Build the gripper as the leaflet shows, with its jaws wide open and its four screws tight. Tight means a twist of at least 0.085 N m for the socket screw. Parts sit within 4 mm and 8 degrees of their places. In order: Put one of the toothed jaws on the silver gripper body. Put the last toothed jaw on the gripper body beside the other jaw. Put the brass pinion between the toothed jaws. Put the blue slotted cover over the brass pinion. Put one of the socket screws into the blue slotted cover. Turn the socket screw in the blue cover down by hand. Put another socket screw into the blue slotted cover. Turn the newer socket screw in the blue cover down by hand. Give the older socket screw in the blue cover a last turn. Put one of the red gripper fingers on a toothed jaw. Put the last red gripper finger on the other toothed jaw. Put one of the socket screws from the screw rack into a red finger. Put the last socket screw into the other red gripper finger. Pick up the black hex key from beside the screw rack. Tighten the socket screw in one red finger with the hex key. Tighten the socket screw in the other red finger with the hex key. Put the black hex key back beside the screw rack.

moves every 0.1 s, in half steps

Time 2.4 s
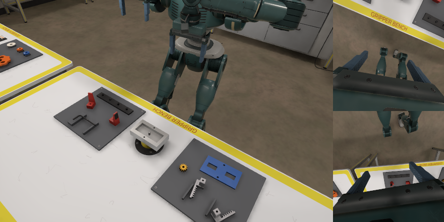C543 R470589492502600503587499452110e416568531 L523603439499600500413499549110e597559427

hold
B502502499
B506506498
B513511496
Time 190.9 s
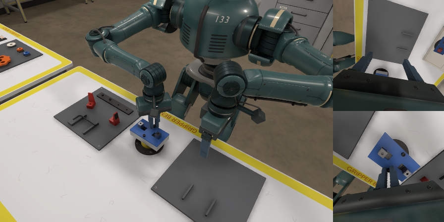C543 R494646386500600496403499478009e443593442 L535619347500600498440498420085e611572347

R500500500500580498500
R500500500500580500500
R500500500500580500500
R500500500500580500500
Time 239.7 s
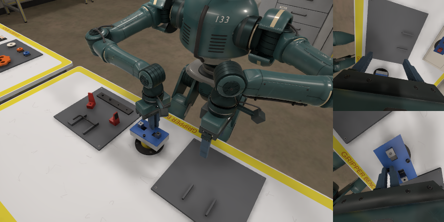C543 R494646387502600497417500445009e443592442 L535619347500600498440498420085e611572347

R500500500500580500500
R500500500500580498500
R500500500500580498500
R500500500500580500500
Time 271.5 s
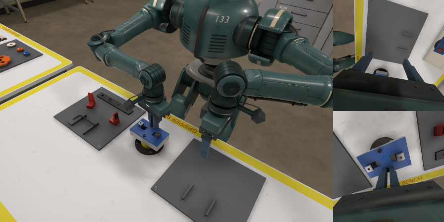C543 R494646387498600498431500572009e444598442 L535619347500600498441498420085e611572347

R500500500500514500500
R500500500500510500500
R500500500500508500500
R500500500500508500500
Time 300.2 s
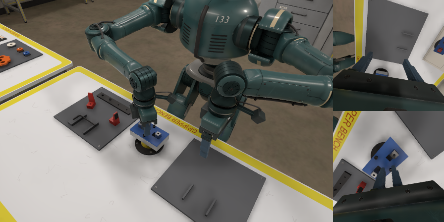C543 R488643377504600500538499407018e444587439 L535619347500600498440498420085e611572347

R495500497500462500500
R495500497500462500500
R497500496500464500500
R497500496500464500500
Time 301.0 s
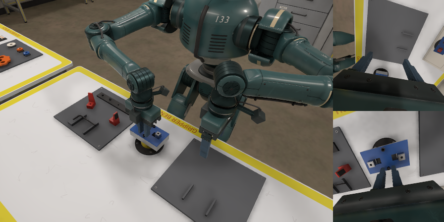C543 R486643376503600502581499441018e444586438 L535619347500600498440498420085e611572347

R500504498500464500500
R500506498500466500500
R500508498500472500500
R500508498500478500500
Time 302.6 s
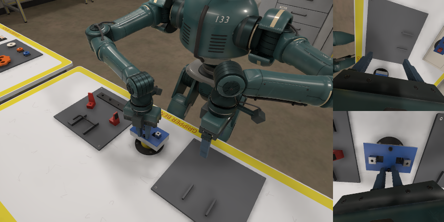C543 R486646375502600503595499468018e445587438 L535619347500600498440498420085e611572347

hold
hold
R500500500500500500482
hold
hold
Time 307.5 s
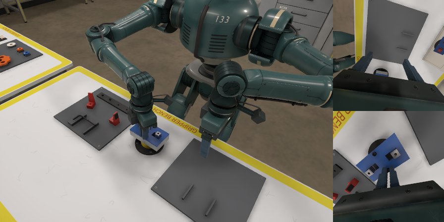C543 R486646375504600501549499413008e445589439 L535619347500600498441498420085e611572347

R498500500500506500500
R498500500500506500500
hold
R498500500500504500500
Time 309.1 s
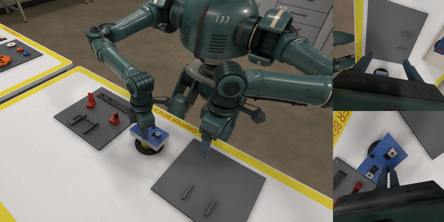C543 R486646375504600500536499407008e445589439 L535620346500600498441498420085e611572347

R498500500500510500500
R498500500500512500500
R500500500500496500500
hold
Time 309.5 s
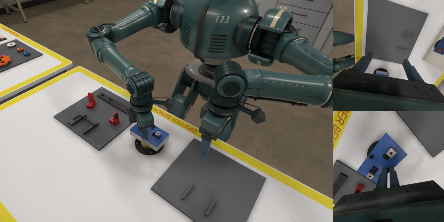C543 R486646375504600500533499406008e445589439 L535619347500600498440498420085e611572347

hold
hold
hold
R500500500500500500532
hold
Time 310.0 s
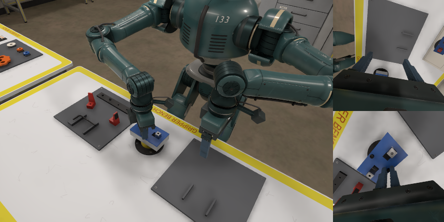C543 R486646375504600500535499406010e445589439 L535619347500600498440498420085e611572347

hold
hold
hold
hold
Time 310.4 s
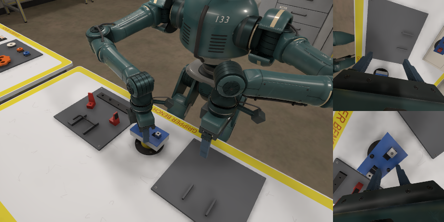C543 R486646375504600500535499406040e445589439 L535619347500600498440498420085e611572347

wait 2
R500494500500502500500
R500488500500506500500
R500476500500512500500
R498468502500518500500
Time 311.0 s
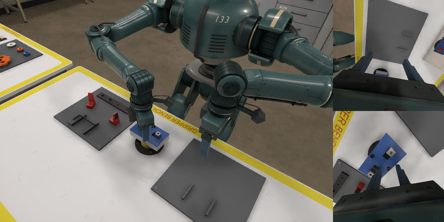C543 R486644375504600500531499405040e445588439 L535619347500600498440498420085e611572347

R497468505500524500500
R497472507500528500500
R493482507500532500500
R491490507500534500500
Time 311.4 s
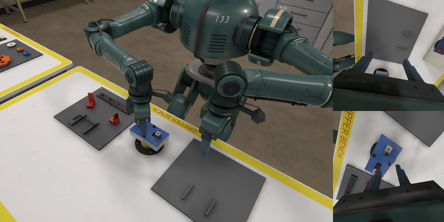C543 R485638377504600499511499401040e443585440 L535619347500600498440498420085e611572347

R491496507502536500500
R491498507502536500500
R491500509500536500500
R491502509500536500500
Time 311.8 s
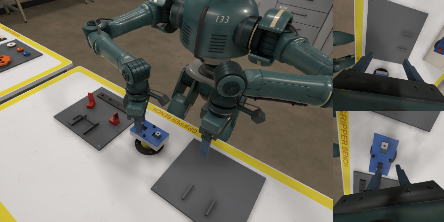C543 R483637378504600499487499401040e442585441 L535620347500600498440498420085e611572347

R489502510500536500500
R489500510500536500500
R489500510500536500500
R489500510500538500500
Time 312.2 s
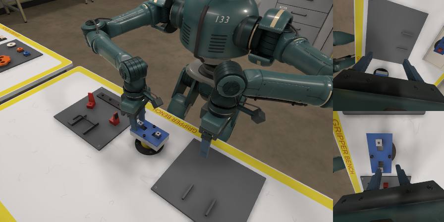C543 R481637380503600498460499408040e440586444 L535619347500600498440498420085e611572347

R489500510500536500500
R487502510500536500500
R487502510500536500500
R489502510500536500500
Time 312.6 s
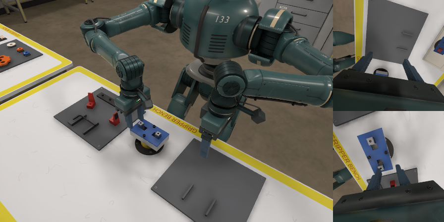C543 R478637382503600497437499423040e438586446 L535619347500600498440498420085e611572347

R489502510500536500500
R487502510500536500500
R489500510500536500500
R491500509500536500500
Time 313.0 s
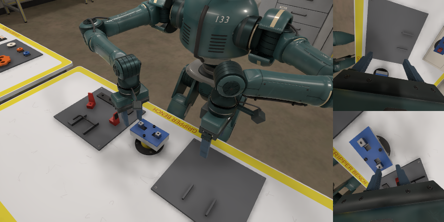C543 R476638385502600496416499445040e437587449 L535619347500600498440498420085e611572347

R491498509502536500500
R489498510502538500500
R491500507500538500500
R491500509500536500500
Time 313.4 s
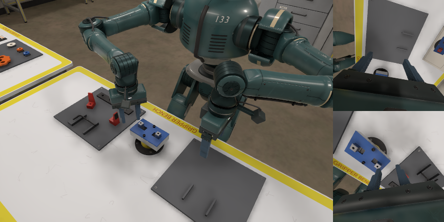C543 R474637386501600496405500468040e435587451 L535619347500600498440498420085e611572347

R489500510500534500500
R487502510500536500500
R489502510500536500500
R489500510500536500500
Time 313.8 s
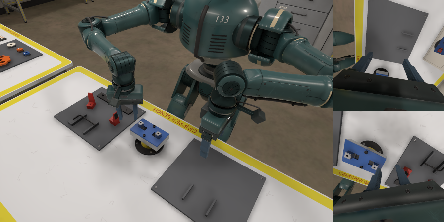C543 R471638389500600496400500497040e434588454 L535619347500600498440498420085e611572347

R489500510500536500500
R489500510500536500500
R489500510500536500500
R489500510500536500500
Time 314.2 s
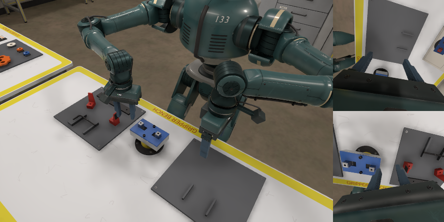C543 R469638390499600496402500521040e433588456 L535619347500600498440498420085e611572347

R489500510500536500500
R489500510500536500500
R489500510500536500500
R489502510502536500500
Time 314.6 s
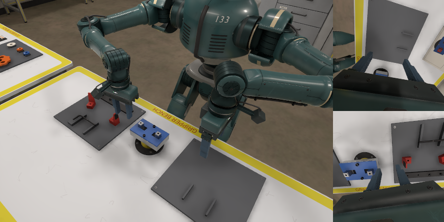C543 R467638393498600497414500550040e431589459 L535619347500600498440498420085e611572347

R489502510502536500500
R489500510500536500500
R489500510500536500500
R491500509500536500500
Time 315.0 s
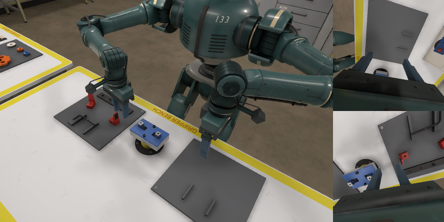C543 R464638395497600498431500572040e430590462 L535619347500600498440498420085e611572347

R491502509500536500500
R489502510500538500500
R489500510500536500500
R490500512500536500500
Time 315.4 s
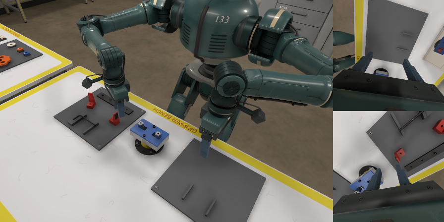C543 R462638397497600499453500588040e429590464 L535619347500600498440498420085e611572347

R490500512500536500500
R489500510500536500500
R489500508500536500500
R487500510500536500500
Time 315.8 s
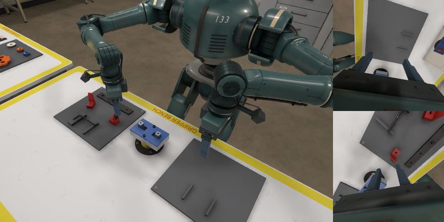C543 R460638399497600499475500597040e429591467 L535619347500600498440498420085e611572347

R487500510500536500500
R489500510500536500500
R489500510502536500500
R490500512502536500500
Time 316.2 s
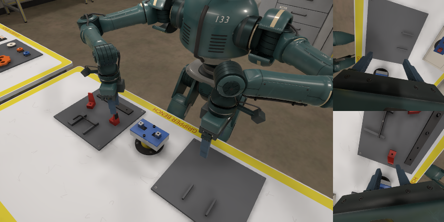C543 R457638401497600501506499600040e428591470 L535619347500600498440498420085e611572347

R489500510500536500500e496494513
R489502510500536500500
R491500509500536500500
R491500509500536500500
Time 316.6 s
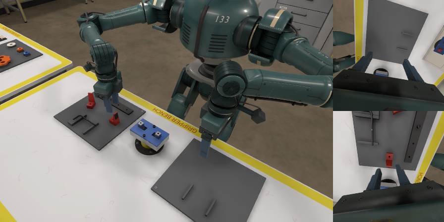C543 R455638403497600502533499595040e427591473 L535619347500600498440498420085e611572347

R489502510500536500500
R487506510500532500500
R491514507500526500500
R495524505500518500500
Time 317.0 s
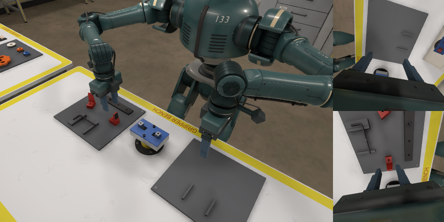C543 R453639405497600502552499585040e427591475 L535619347500600498440498420085e611572347

R499534504500510500500
R500542502
R500542502
R500536502500500500500
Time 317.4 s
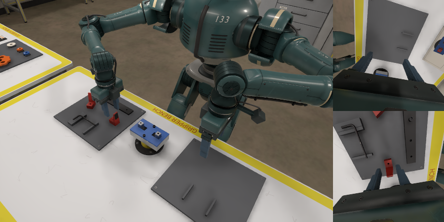C543 R453648406498600502558499582040e427595477 L535619347500600498441498420085e611572347

R500526502
R500514500
R500506500
hold
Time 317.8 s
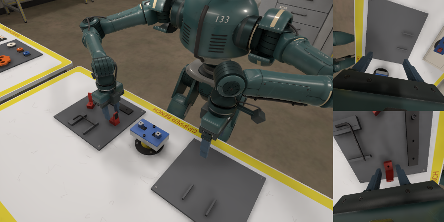C543 R453652406498600502558499581040e427596477 L535619347500600498441498420085e611572347

hold
hold
R500504500
R500508498
R500518498
